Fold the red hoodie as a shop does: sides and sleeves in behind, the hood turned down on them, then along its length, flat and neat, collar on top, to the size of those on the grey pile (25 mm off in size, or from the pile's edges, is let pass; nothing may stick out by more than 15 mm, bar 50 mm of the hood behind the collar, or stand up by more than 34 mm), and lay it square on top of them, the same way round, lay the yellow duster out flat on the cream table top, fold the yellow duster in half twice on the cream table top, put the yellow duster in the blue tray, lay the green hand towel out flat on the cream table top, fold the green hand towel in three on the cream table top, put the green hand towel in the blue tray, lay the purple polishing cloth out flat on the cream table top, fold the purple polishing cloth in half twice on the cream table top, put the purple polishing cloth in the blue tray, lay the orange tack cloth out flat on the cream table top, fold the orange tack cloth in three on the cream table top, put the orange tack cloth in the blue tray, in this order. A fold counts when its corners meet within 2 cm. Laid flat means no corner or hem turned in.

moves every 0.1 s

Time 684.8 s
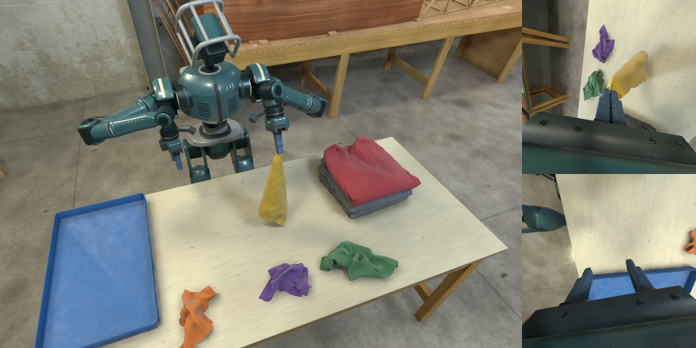C544 R417717485503600492549491413060e343681491 L519686466517587453472550582002e558679534

hold
hold
hold
hold
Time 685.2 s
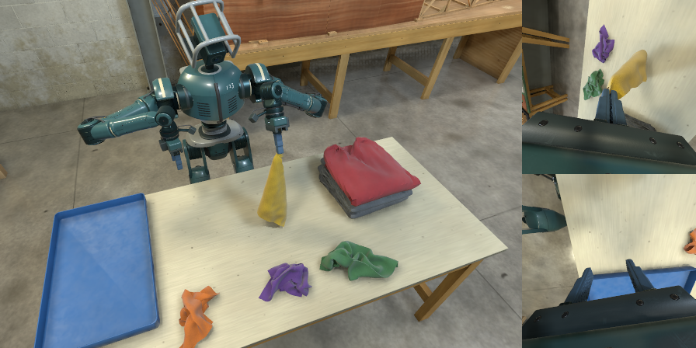C544 R417717485503600492549491413060e343681491 L519686466517586453472550582002e558679534

hold
hold
hold
hold
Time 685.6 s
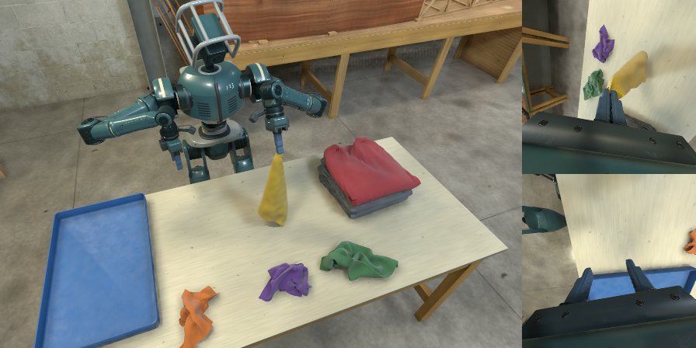C544 R417717485503600491549491413060e343681491 L519686466517586453472550582002e558679534

hold
hold
hold
hold
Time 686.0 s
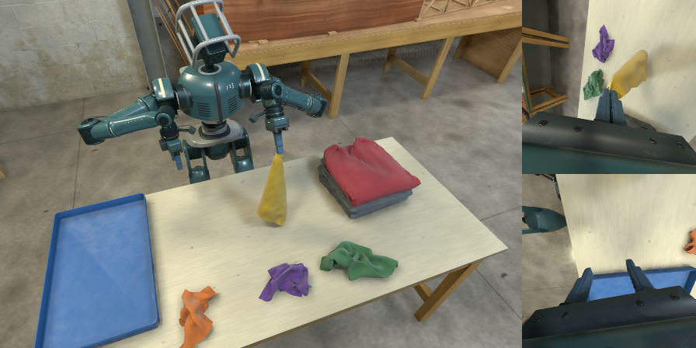C544 R417717485503600491549491413060e343681491 L519686466517586453472550582002e558679534

hold
hold
R508505498499493498490
R517511495497486497500
R520513494496484497500
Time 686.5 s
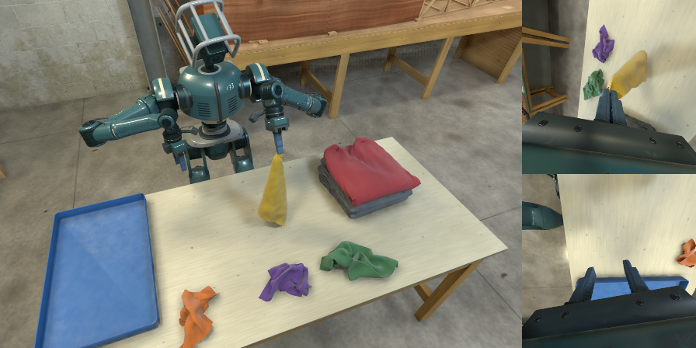C544 R422720484507599489560487421050e344682490 L519686466517586453472550582002e558679534

R520513494497483496500
R519513495497483496500
R519513495496484496500
R519512495496484496500
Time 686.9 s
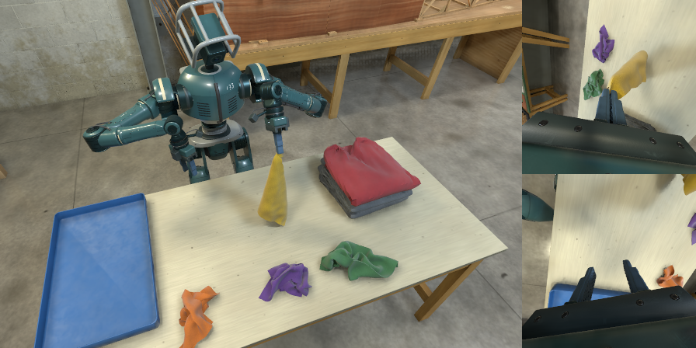C544 R431726481516598487577480440050e348686487 L519686466517586453472550582002e558679534

R519512496497483496500
R520512496497483496500
R520512496497484496500
R520512496496484496500
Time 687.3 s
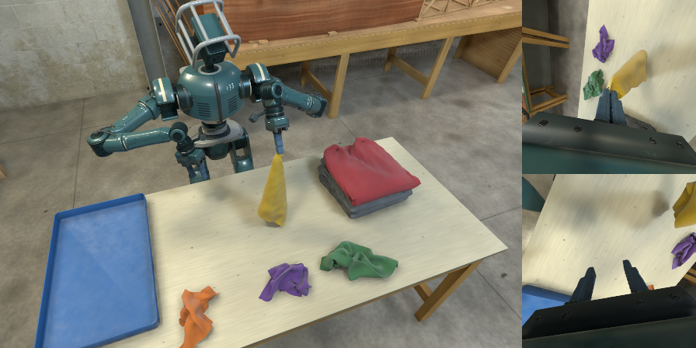C544 R440731480525596488589473463050e351689485 L519686466517586453472550582002e558679534

R519512496496484496500
R520510498495484496500
R521509502493485496500
R523508503492486496500
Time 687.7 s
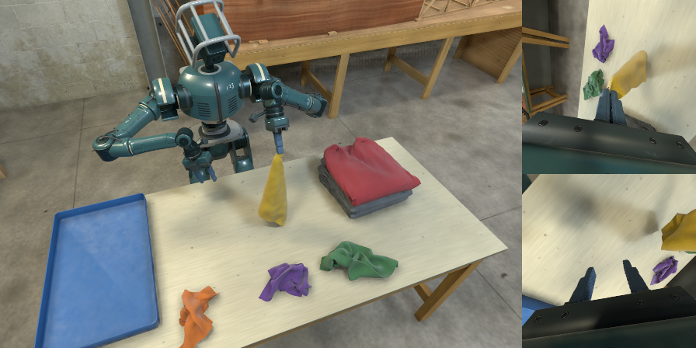C544 R449736480534593487593465488050e355693483 L519686466517586453472550582002e558679534

R523508504492486496500e512504494
R523508503492486496500
R522507503492486496500
R522508503492486496500
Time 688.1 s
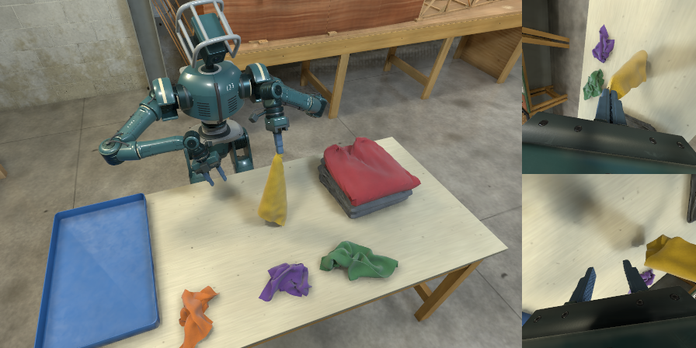C544 R459739481542589484591459513050e361696480 L519686466517586453472550582002e558679534

R522508504492485496500
R522508504492485496500
R522507504492486496500
R522507504492486496500
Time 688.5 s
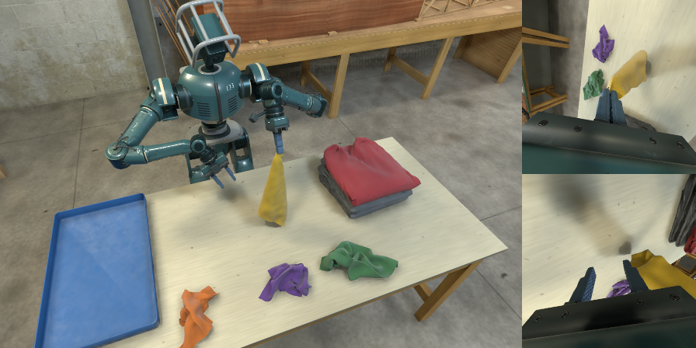C544 R469743483551584484582457537050e366700479 L519686466517586453472550582002e558679534

R522508504492486496500
R522507505492486496500
R520506504492487496500
R512504503495492497500
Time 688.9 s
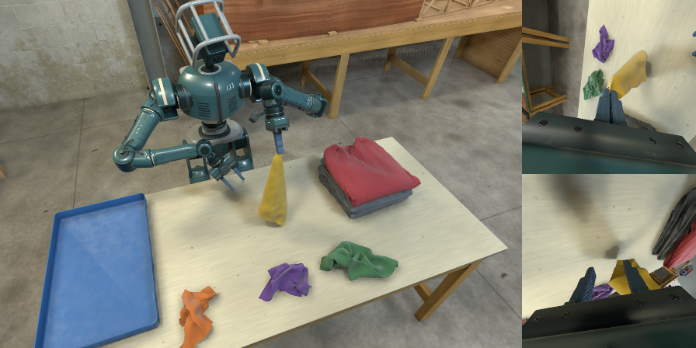C544 R478746485559579485570459558050e371703478 L519686466517586453472550582002e558679534

R504501501499497499500
hold
hold
R496498498505505498490 L499498500499494503500e501496501
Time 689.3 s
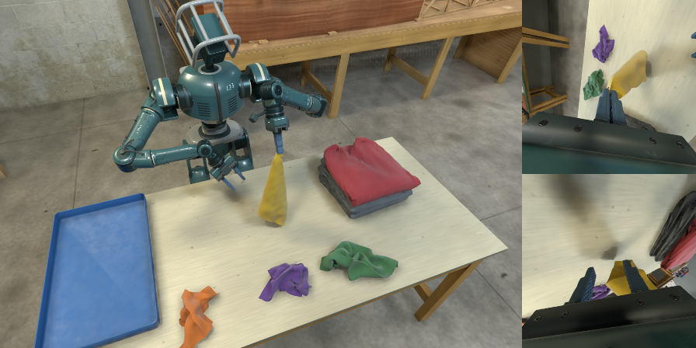C544 R478746485560579486570458558049e372703478 L519686466517587453471550581002e558679534

R493496497510510496500 L497496501498488507500e501489502
R491495496511512495500 L496495501498486508500e502488503
R491496496511512495500 L497495501497486508500e501487503
R492495496511512495500 L497494501497486508500e502486504
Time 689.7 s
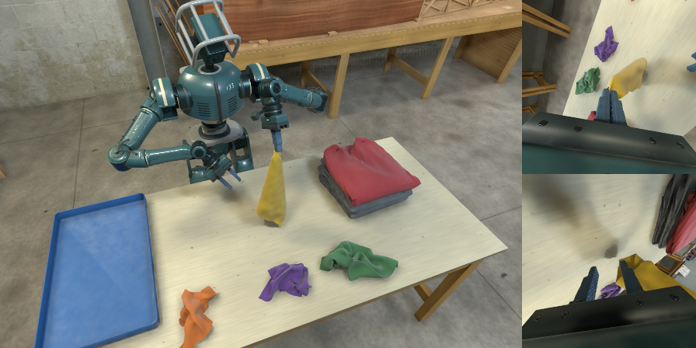C544 R474744483563577488575444536040e366704480 L517684467517587453449549571002e559674535

R492495497511512495500 L497495501497486508500e501486504
R491495497511512496500 L497494500498486508500e500486503
R491496496511511496500 L497495500498486508500e500487503
R492495496511511495500 L497495501497486508500e500486504
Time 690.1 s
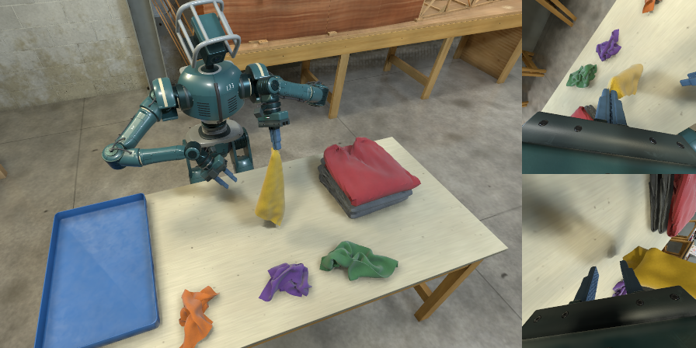C544 R470742481566574490575435512040e360704483 L516682467516587453429543555002e559668537

R491495496511512495500 L497495501497486507500e500487504
R491495496511512496500 L497494501498487508500
R491495496511512495500 L497495500498486508500e499490502
R491496497511511495500 L497496500498486508500e499488503
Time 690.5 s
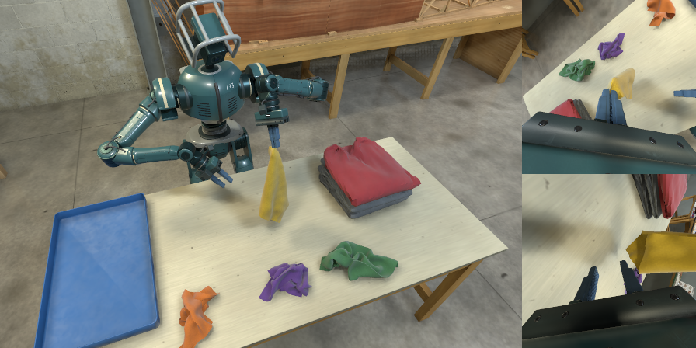C544 R466739480569571490570430487040e354705486 L515679467516587453414536537002e558663538

R491495496511511495500 L497494500497486508500
R491496496511512496500 L498495500497486507500
R491495496511512496500 L498495500497486507500
R491495496511512495500 L497495500497486508500
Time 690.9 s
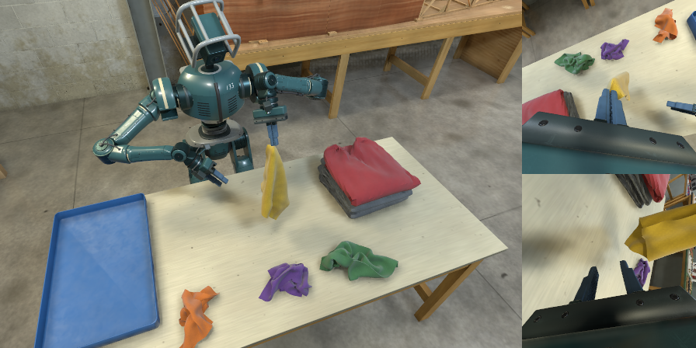C544 R462737478572568489561430462040e349704490 L514677467516586452405526515002e558661538

R491495496511511495500 L496495500498486508500
R492495498512510495500 L496496500498486508500
R493496499513509495500 L496497500497486507500e499492503
R494496499513509495500 L497498500497486507500e499488505
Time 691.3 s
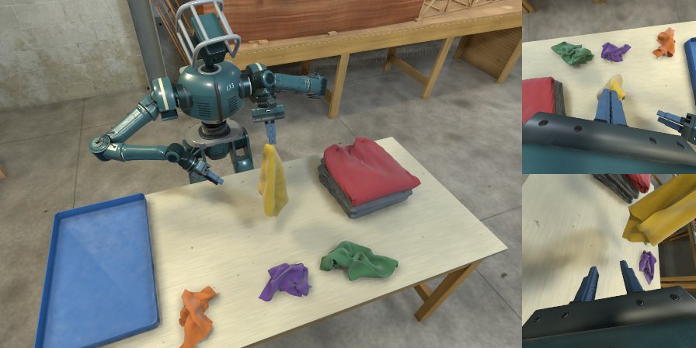C544 R459735477575565490548435441040e344703494 L512675467517586452401515493002e556659537

R494496499513509495500 L496497500497486508500
R494496499513509495500 L496497500497487508500
R494497500513509495500 L496498500497487508500
R494497500513509495500 L496498500497486508500
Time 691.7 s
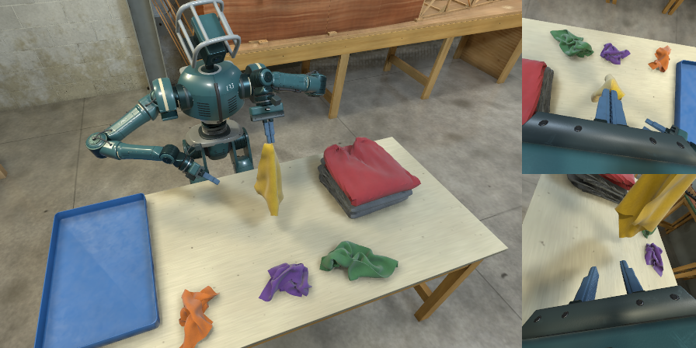C544 R456733477579561492534446423040e340702497 L511674467516586452404502472002e556657537

R494497499513509495500 L496497500497486508500
R493496499513509495500 L496497500497486507500
R494496499513509495500 L496497500497486507500
R494496499513509495500 L496497500497486508500
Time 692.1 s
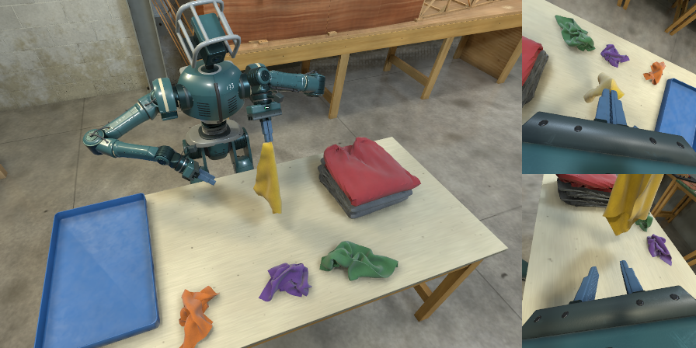C544 R454732476582556493518462409040e336700500 L509673467516586451413489452002e554657536

R494496499513509495500 L497497500497487508500
R494496499513509495500 L497497500497487508500
R494497499513509495500 L496497500497486508500
R494496499513509494500 L496498500497486508500e498491502
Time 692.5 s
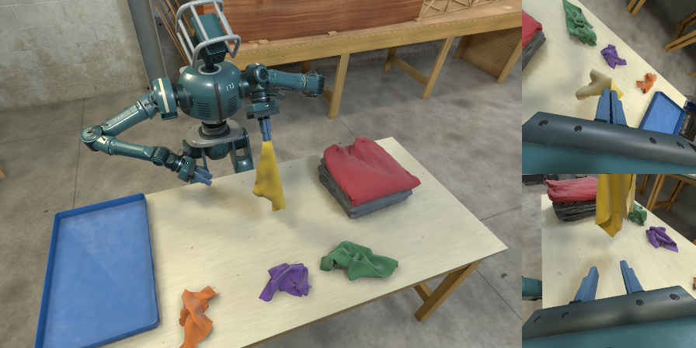C544 R451730476585551492502481402040e333698504 L507672467516585450427476436002e553657535

R494496499513509494500 L496498500497486508500e498487505
R494496499513509495500 L496498501497486508500
R494496499512508496500 L496498501497487507500
R496498499507505497500 L497498500498493504500
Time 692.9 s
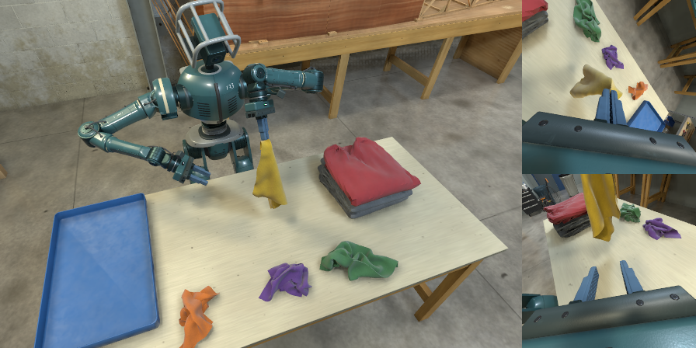C544 R448728475588547490489499401040e330696507 L505671468517585450444466424002e552653536

L499499500500498501500
hold
hold
hold
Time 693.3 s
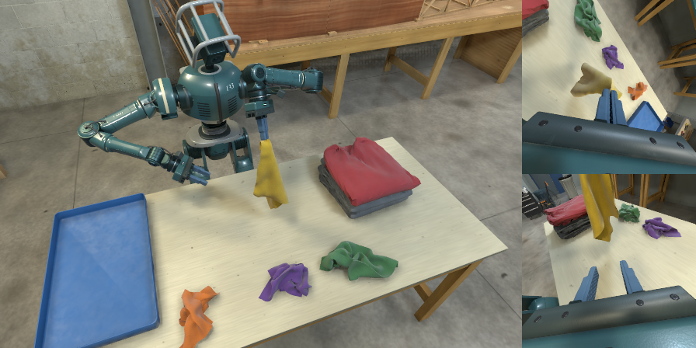C544 R448728475588546490488500401040e330696507 L505671468517585450445466424002e552653536

hold
hold
hold
hold
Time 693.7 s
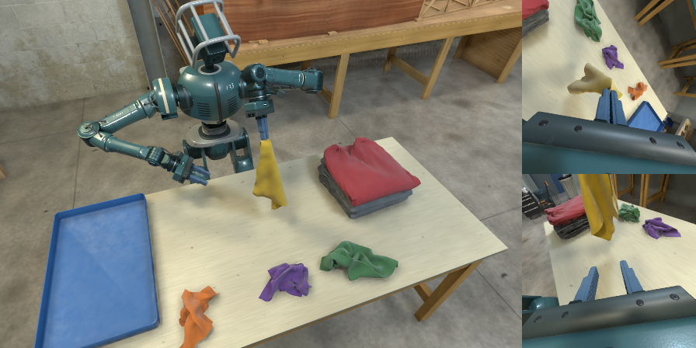C544 R448728475588546490489500401040e330696507 L505671468517585450445466424002e552653536

hold
hold
hold
hold
